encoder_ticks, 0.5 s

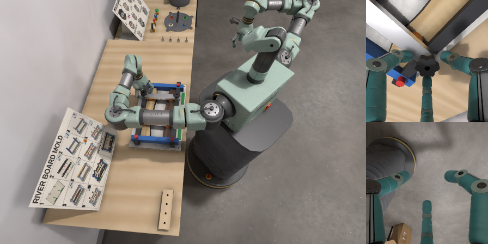R joints 121 76 -110 132 -115 113 -56, 334 -354 170, 0 1 -100, -29 -96 -1, 64, tips 0 -40 147, 35 20 147, -35 20 146. L joints 90 55 -89 106 -125 110 134, 477 297 102, 0 0 -100, -47 88 0, 51, tips 0 33 147, 29 -17 147, -29 -17 147. Torso joints 373. Base. Camera -154 519 1002, 34 -27 -90, -65 -76 -1
3421,2912,799,3545,739,3333,1412,64,0,-40,147,35,20,147,-35,20,146,3072,2668,1030,3255,621,3298,3574,51,0,33,147,29,-17,147,-29,-17,147,373,0,0,2048

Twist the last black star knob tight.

3421,2913,799,3545,739,3333,1412,64,0,-41,146,35,20,147,-35,20,147,3072,2668,1030,3255,621,3298,3573,32,0,24,147,20,-11,147,-20,-11,147,373,0,0,2048
